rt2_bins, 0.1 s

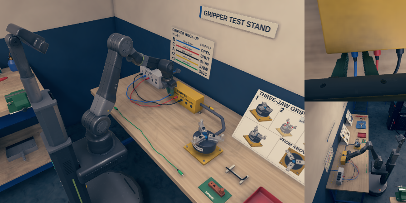R 627 38 924, 20 1 -98, 1 -100 -1, 27. Base. Camera -210 -913 1764, 47 66 -59, 81 -59 -2

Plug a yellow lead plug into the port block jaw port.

0 126 128 132 128 128 128 193 128 128 128
